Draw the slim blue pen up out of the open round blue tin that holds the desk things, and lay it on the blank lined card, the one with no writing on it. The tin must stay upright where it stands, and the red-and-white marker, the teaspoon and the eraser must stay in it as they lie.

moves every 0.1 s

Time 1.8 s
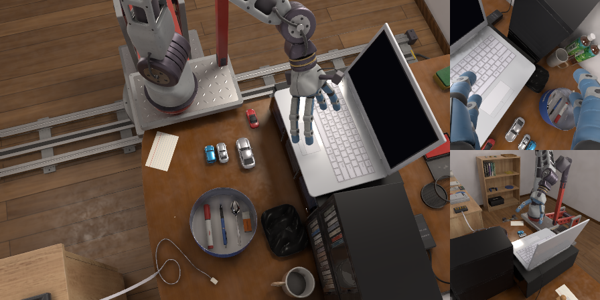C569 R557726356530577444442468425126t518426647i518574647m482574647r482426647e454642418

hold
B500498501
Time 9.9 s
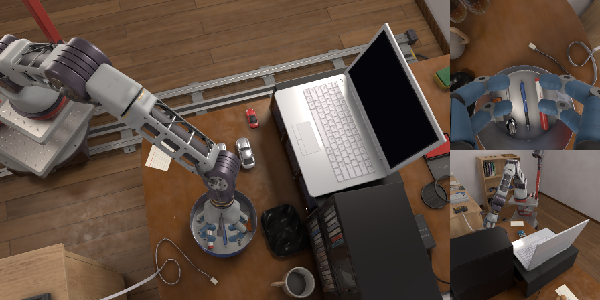C569 R499780296499590457400500501034t518475631i518525630m482525630r482475630e424686367

R500500500
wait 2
R499500498 B500500501
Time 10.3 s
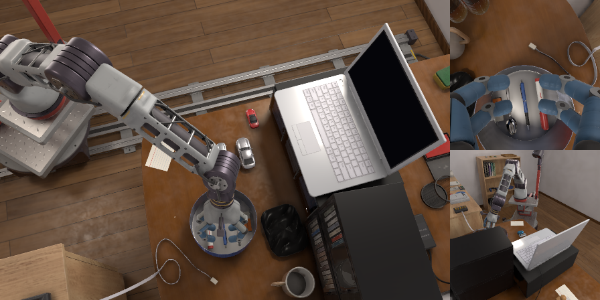C569 R499780296500590457400500501034t518475631i518525630m482525630r482475630e424686367

R497500495500501500500 B500500503
R494500492 B500500505
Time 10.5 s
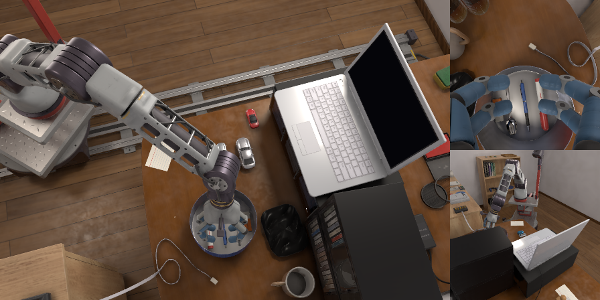C569 R499780296499590457400500501034t518475631i518525630m482525630r482475630e424686367

R492500489499502500500 B500500507
R490500486 B500500509
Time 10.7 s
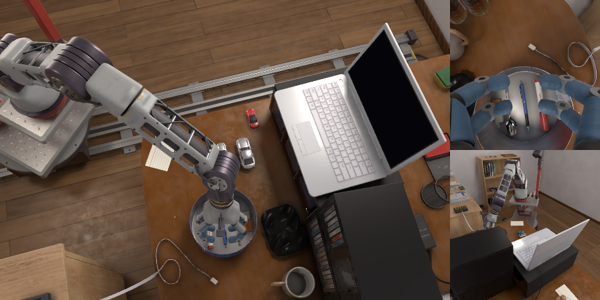C569 R499780295499590456400500501034t518475631i518525630m482525630r482475630e425686368

R488500484500502500500 B500500511
R486499480500503500500 B500500512
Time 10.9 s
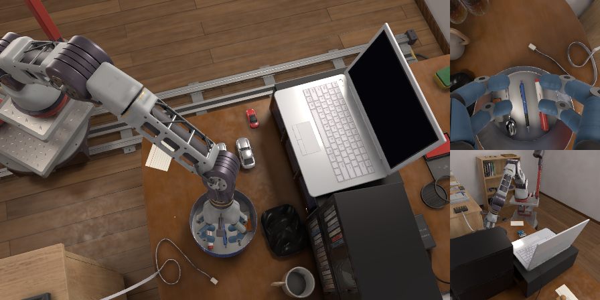C569 R499780295500590456400500501034t518475631i518525630m482525630r482475630e425686368

R484500478500503500500 B500500514
R483500476500503500500 B500500516
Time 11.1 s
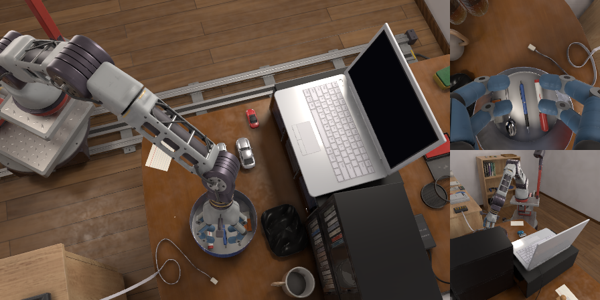C569 R498780295499590456400500501034t518475631i518525630m482525630r482475630e425686369

R481500473500504500500 B500500518
R479500471500504500500 B500500519
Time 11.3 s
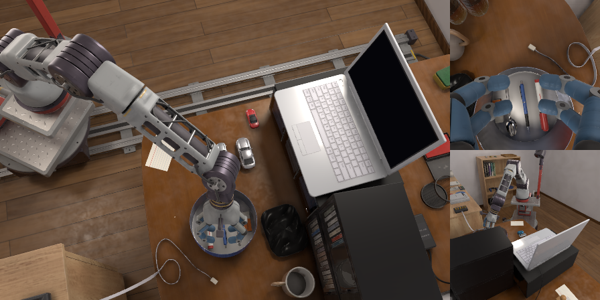C569 R499780295499590456400500502034t518475631i518525630m482525630r482475630e426686370

R477500469500504500500 B500500520
R476500468500504500500 B500500521
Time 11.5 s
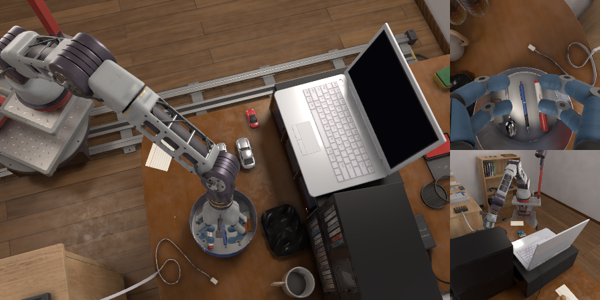C569 R498780295500590456400500501034t518475631i518525630m482525630r482475630e426687371

R476501467500504500500 B500500522
R475500466500505500500 B500500523
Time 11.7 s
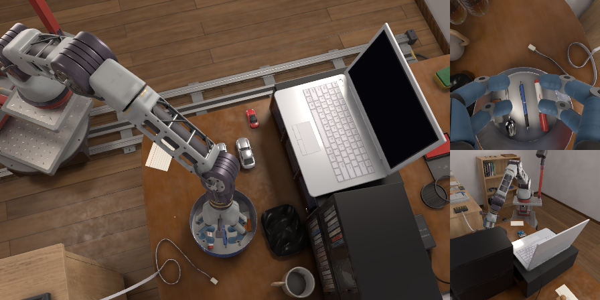C569 R498780295500590456400500501034t518475631i518525630m482525630r482475630e426687372

R474500464500505500500 B500500524
R473500463500505500500 B500500524
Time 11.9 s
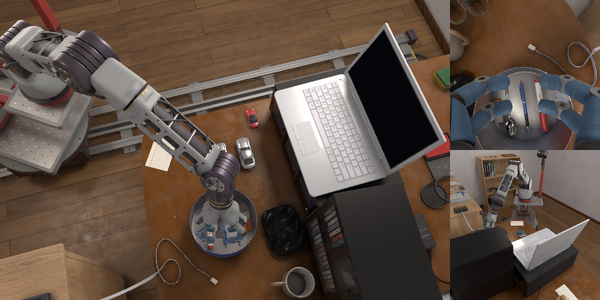C569 R498780295500590457400500501034t518475631i518525630m482525630r482475630e427688373

R473500463499505500500 B500500524
R473500463499505500500 B500500525
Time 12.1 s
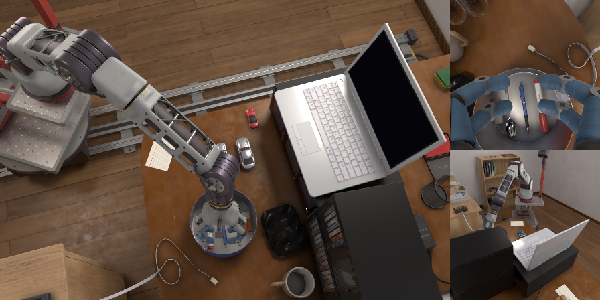C569 R498780295500590456400500502034t518475631i518525630m482525630r482475630e428689374

R473500464500505500500 B500500525
R473500464500505500500 B500500524
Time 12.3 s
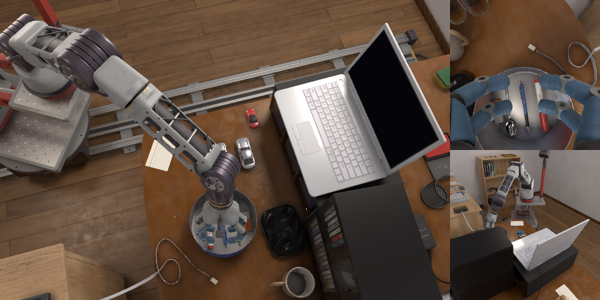C569 R498780295500590456400500502034t518475631i518525630m482525630r482475630e428689376

R474499464500505500500 B500500523
R475500465500505501500 B500500523
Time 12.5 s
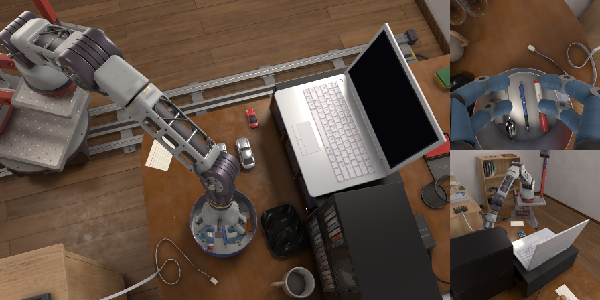C569 R498780295499590456400500502034t518475631i518525630m482525630r482475630e429691377

R475500467500504500500 B500500523
R476500468500504500500 B500500522
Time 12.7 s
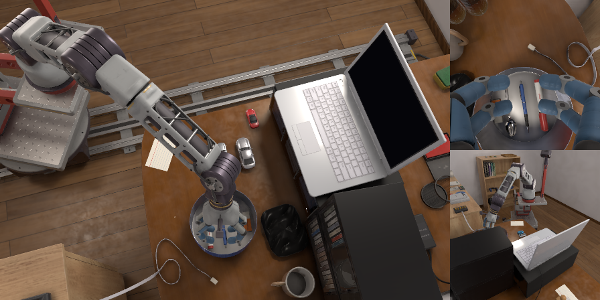C569 R498780295500590457400500501034t518475631i518525630m482525630r482475630e429692378

R477499469499504500500 B500500520
R480501471499504500500 B500500519
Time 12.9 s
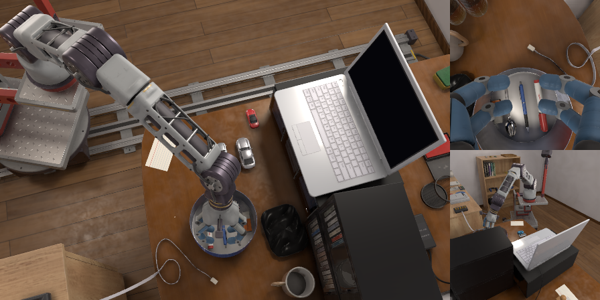C569 R498780295499590456400500501034t518475631i518525630m482525630r482475630e429693379

R481500473500504500500 B500500518
R482500475500503500500 B500500517
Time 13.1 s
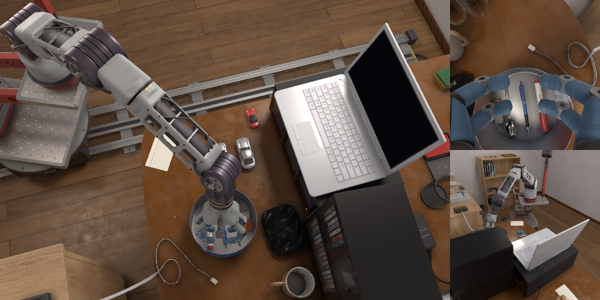C569 R498780295499590456400500502034t518475631i518525630m482525630r482475630e430694380

R484500478500503500500 B500500515
R486500481500503500500 B500500513
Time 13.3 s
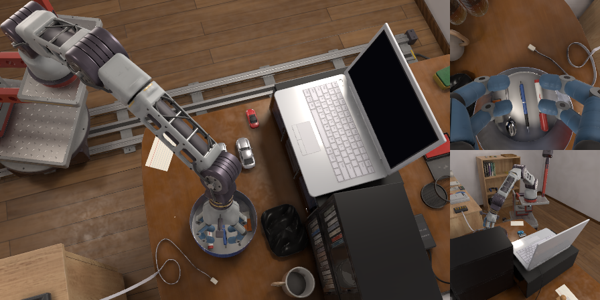C569 R499780295499590456400500502034t518475631i518525630m482525630r482475630e430695381

R488500483 B500500511
R490500486500502500500 B500500509
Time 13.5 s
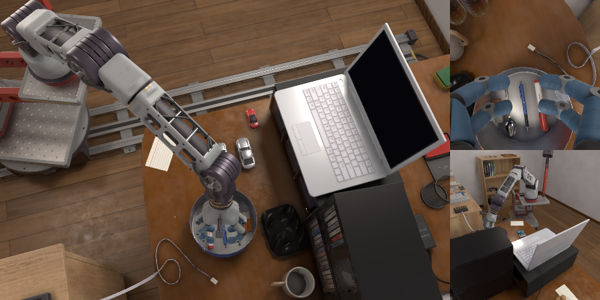C569 R498780295500590456400500501034t518475631i518525630m482525630r482475630e430696382

R493501490 B500500507
R494500492 B500500505
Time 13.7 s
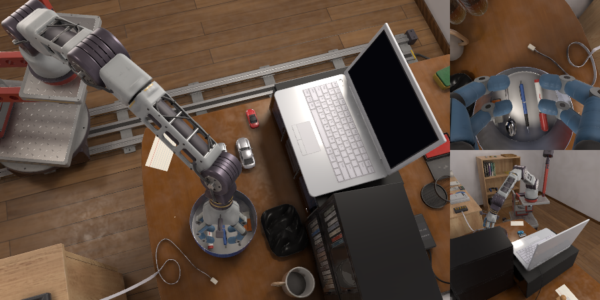C569 R498780295499590456400500501034t518475631i518525630m482525630r482475630e430697382

R496499495 B500500504
hold
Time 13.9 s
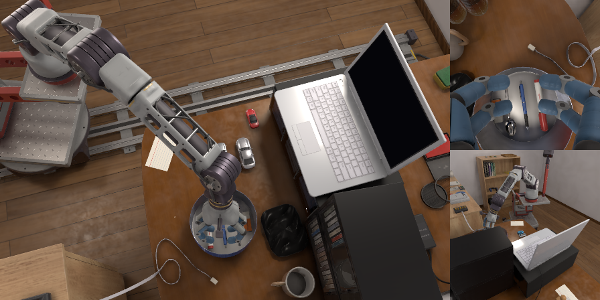C569 R498780295500590456400500501034t518475631i518525630m482525630r482475630e430697382

hold
hold
R500500500
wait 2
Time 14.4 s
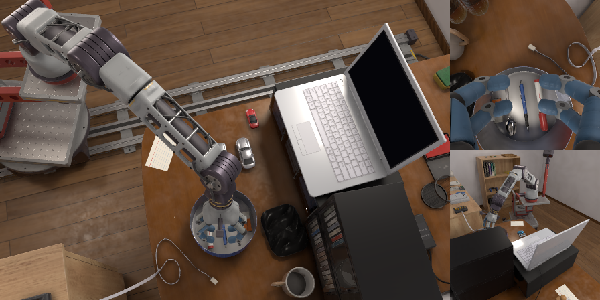C569 R498780295500590456400500501034t518475631i518525630m482525630r482475630e430697382

R501509508500501501500t500504500i500497500m500497500r500503500
R502519515500503501500t500507500i500493500m500493500r500507500
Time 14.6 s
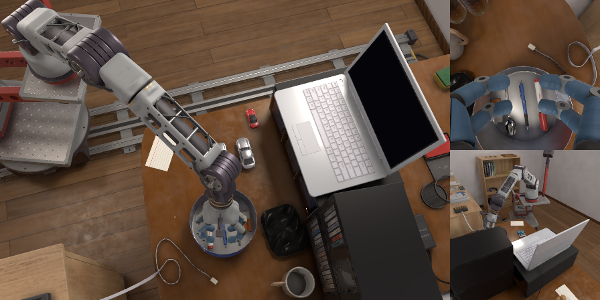C569 R498780295500590456400500501034t518475631i518525630m482525630r482475630e431697383

R503531516500506502500t500510500i500490500m500490500r500510500
R502538511500508504500t500500499i500498499m500498499r500502499
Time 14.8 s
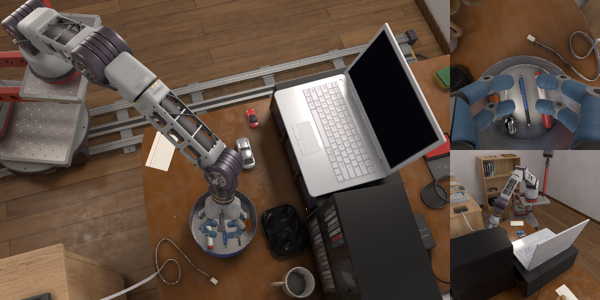C569 R499787300496590456400499505022t518481631i518519630m482519630r482481630e433698384

R502541506500507504500t500506496i500488494m500488494r500512494
R501536502500505502500t500498500i500498500m500498500r500502500
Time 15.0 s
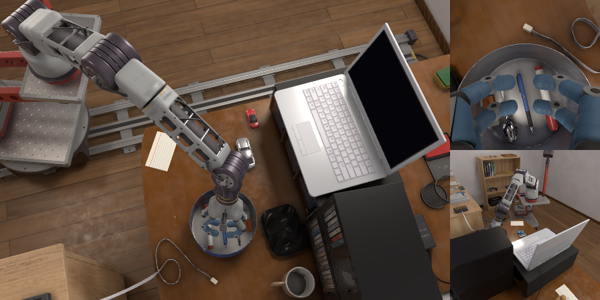C569 R499796301491590457401495511019t518482629i518517629m482517629r482483629e436705383

R500530500t500502502i500497502m500497502r500503502
R500525500t500502502i500500503m500500503r500500503
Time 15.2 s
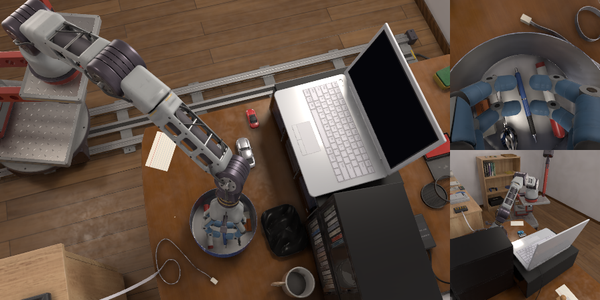C569 R499803301490590457401495513015t518483630i518514629m482514629r482486629e438709382

R500518500t500504501
R500512500t500508496i500488494m500488494r500512494
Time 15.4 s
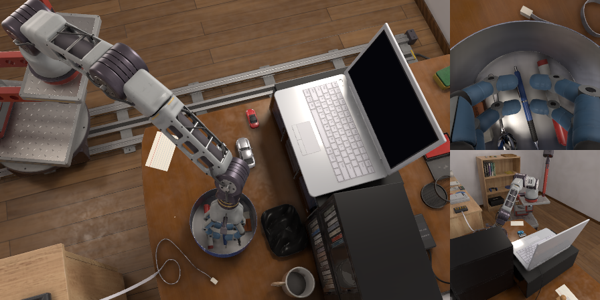C569 R499806302490590457401495513013t518485631i518514630m482514630r482486630e438711382

R500506500t500501500i500500501m500500501r500500501
Ri500502501m500502501r500498501
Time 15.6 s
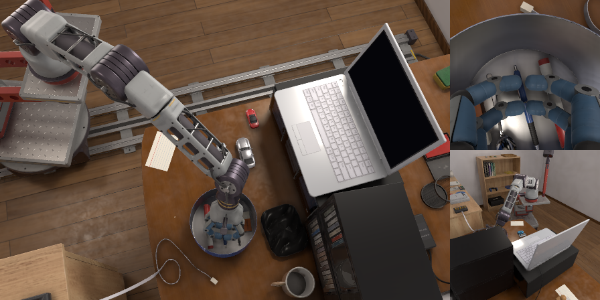C569 R499809302490590457401495513002t518489629i518507628m482508628r482492628e439712382

R500500500t500498502
hold
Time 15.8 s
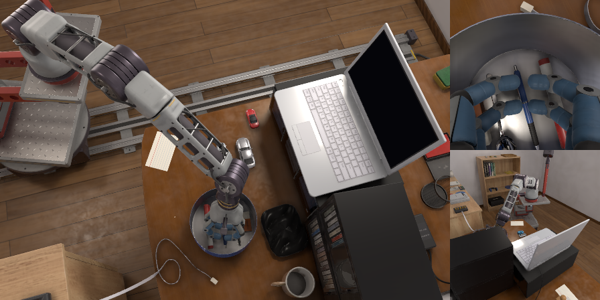C569 R499809302490590457401495513009t518487630i518512630m482512630r482488630e439712382

hold
R500502500
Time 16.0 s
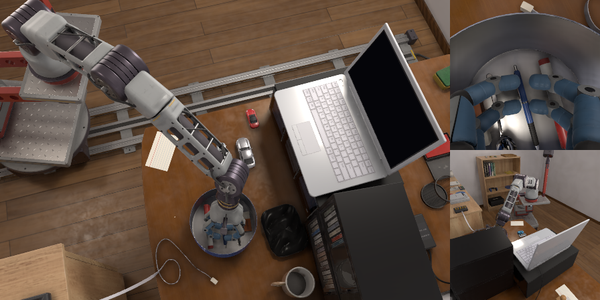C569 R499809302490590457401495513010t518487631i518513630m482513630r482487630e439712382

R500504499
R500505499
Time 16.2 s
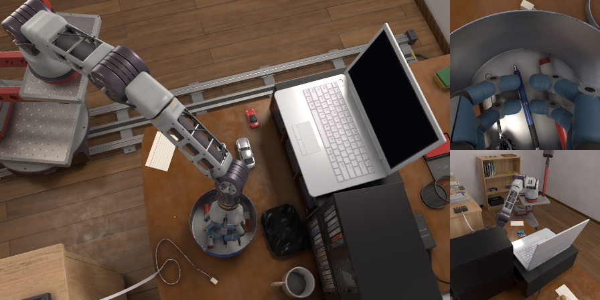C569 R499810301490590457401495513010t518487631i518513630m482513630r482487630e439713381

R500505500
R500504500
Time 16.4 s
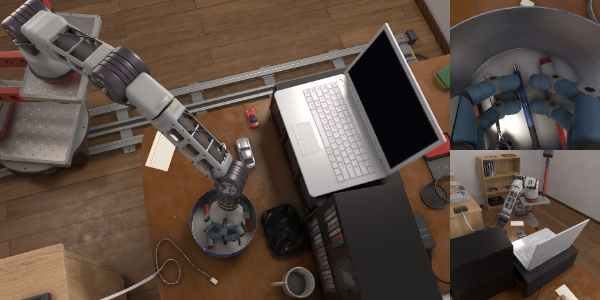C569 R499811301490590457401495513010t518487631i518513630m482513630r482487630e439713381

R500503500
hold
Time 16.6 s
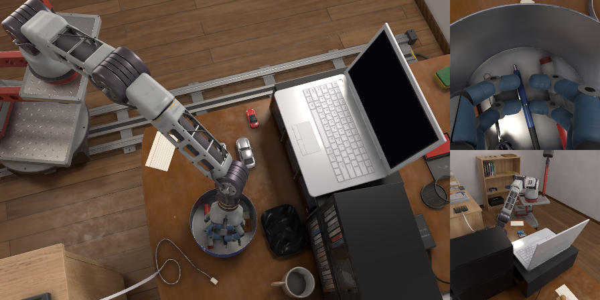C569 R499811301490590457401495513010t518487631i518513630m482513630r482487630e439714381

hold
hold
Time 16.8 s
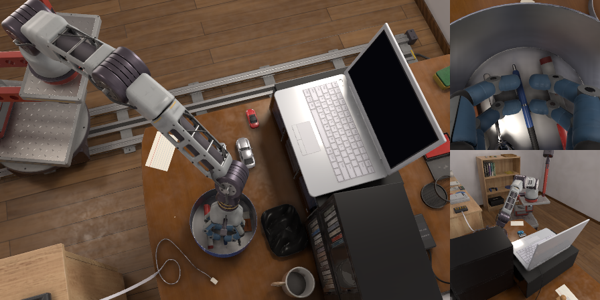C569 R499811301490590457401495513010t518487631i518513630m482513630r482487630e439714381

hold
hold
Rt500504500i500497500m500497500r500503500
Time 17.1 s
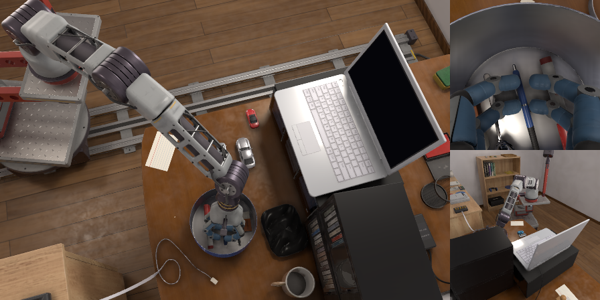C569 R499811301490590457401495513010t518487631i518513630m482513630r482487630e439714381

Rt500506500i500495500m500495500r500505500
hold
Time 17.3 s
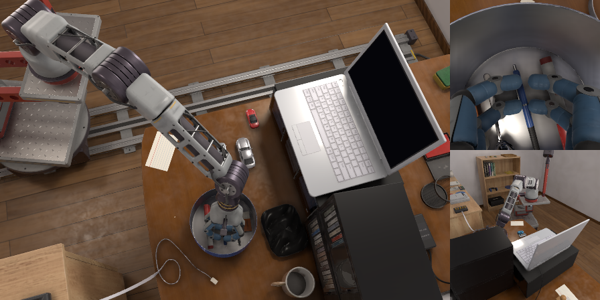C569 R499811301490590457401495513004t518490631i518511630m482511630r482489630e439714381

Rt500504500i500495500m500498500r500502500
Rt500504500i500495500m500500499r500499500
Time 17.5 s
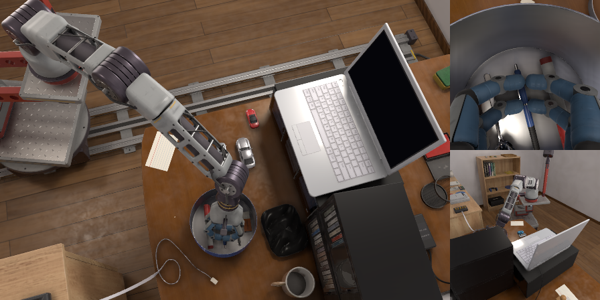C569 R499811301490590457401495513000t518493631i518508630m482511631r482490631e439714381

Rt500499499i500499499m500497498r500502499
R500499500t500501498i500497497m500494497r500506497
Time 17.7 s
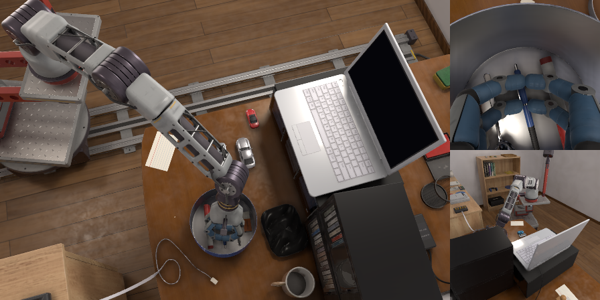C569 R499811301490590457401495513000t518494631i518507631m482511631r482489631e439714381

R500497500t500502497i500495496m500492496r500507496
R500493500
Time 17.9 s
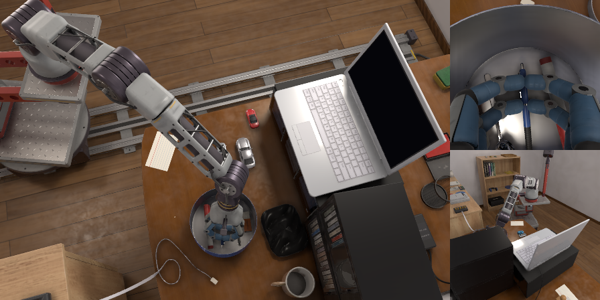C569 R499811301490590457401495513000t518493630i518506629m482510631r482490631e439713381

R500489500i500496498
R500482500
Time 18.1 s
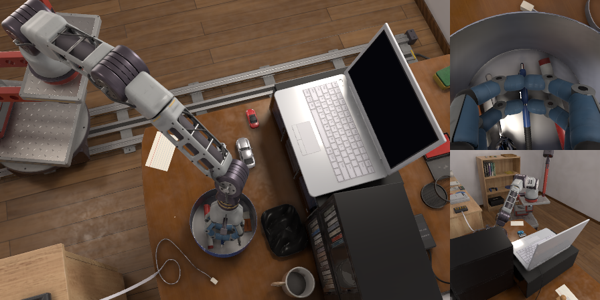C569 R499809301490590457401495513000t518494629i518506629m482510631r482490631e438712382

R500476500
R500469500
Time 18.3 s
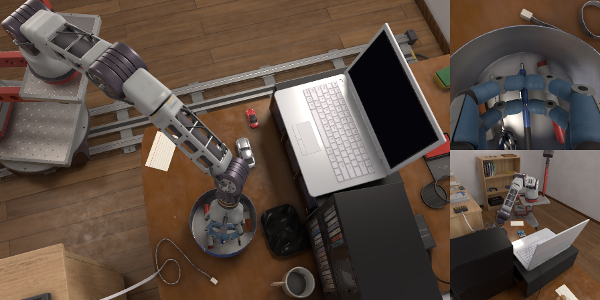C569 R499804301490590457401495513000t518494629i518506629m482510631r482490631e438709382

R500464500
R500461500
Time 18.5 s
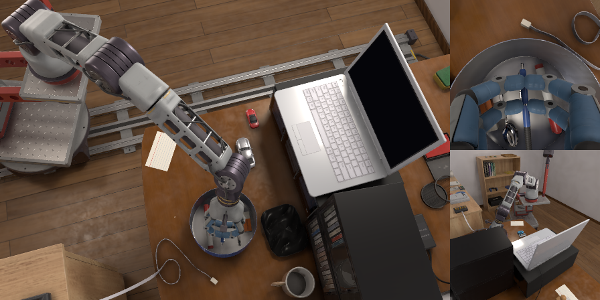C569 R499798301490590457401495513000t518494629i518506629m482510631r482490631e436705383

R500463500
R500469500
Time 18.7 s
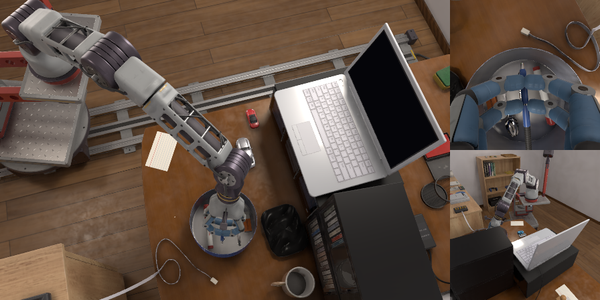C569 R499790301490590457401495513000t518494629i518506629m482510631r482490631e435702384

R500476500
R500485500
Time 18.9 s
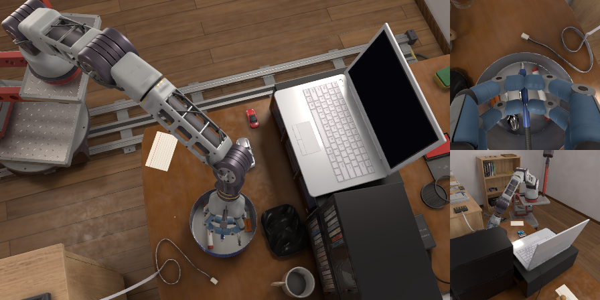C569 R499783301490590457401495513000t518494629i518506629m482510631r482490631e434700385

hold
hold
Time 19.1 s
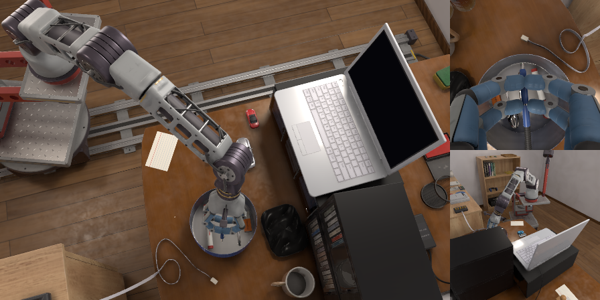C569 R499781301490590457401495513000t518494629i518506629m482510631r482490631e434699385

hold
hold
